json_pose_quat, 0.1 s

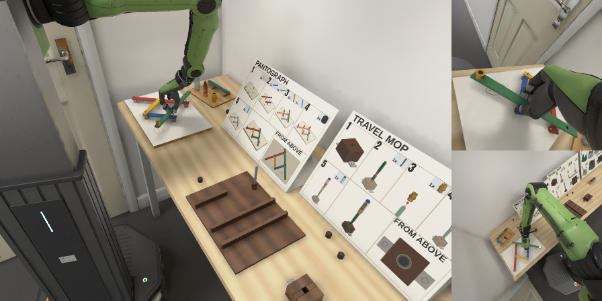R 271 -389 77, 0 0 -100, 56 83 0, 13, tips 15 32 124, 23 59 126, 7 59 125, -10 43 56. Base. Camera -827 -369 755, 75 -17 -64, -21 -98 0
{"arm": {"position": [0.271, -0.389, 0.077], "rotation": [0.000, -0.290, -0.957, 0.000], "gripper": 0.013, "thumb": [0.015, 0.032, 0.124], "index": [0.023, 0.059, 0.126], "middle": [0.007, 0.059, 0.125], "ring": [-0.010, 0.043, 0.056]}, "base": [0.000, 0.000, 0.000]}

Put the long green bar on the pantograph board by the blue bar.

{"arm": {"position": [0.272, -0.389, 0.067], "rotation": [0.001, -0.289, -0.957, -0.002], "gripper": 0.000, "thumb": [0.018, 0.052, 0.117], "index": [0.021, 0.047, 0.121], "middle": [0.005, 0.050, 0.121]}}
